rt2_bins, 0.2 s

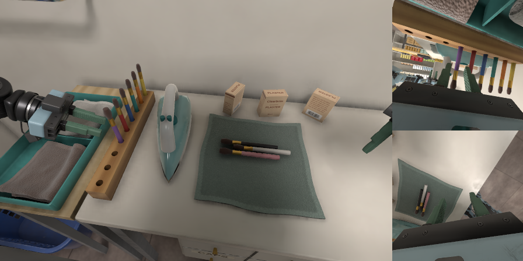R 420 -285 1011, 0 0 -100, -79 -62 0, 56. L 485 304 930, 17 -87 -47, 98 19 0, 31. Base. Head 9 49. Camera 201 12 1281, 65 10 -75, 15 -99 0

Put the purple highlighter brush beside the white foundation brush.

0 128 128 128 128 128 128 125 129 122 122 128 128 129 184 128 128 128 128 128
